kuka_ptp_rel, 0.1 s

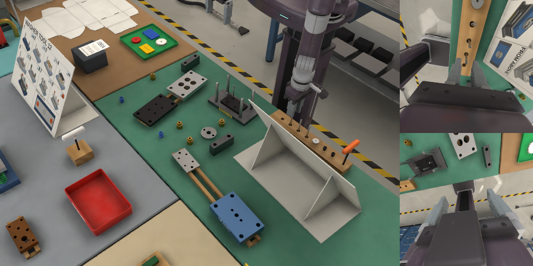R joints -18 12 9 129 0 30 18, 333 -101 1152, 0 0 -100, 0 -100 0, 94. L joints 27 31 44 103 2 2 -119, 319 323 954, 0 0 -100, 100 1 0, 26. Torso joints 881. Base. Camera 1239 919 1974, -42 -53 -74, -78 62 0

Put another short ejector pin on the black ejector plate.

R: PTP_REL {A1 0.01, A2 -0.10, A3 -0.55, A4 0.23, A5 0.00, A6 0.41, A7 -0.01}
L: PTP_REL {A1 0.09, A2 0.95, A3 -0.15, A4 -0.35, A5 2.17, A6 -0.42, A7 -2.27}
SET_torso({t1 -2.2})
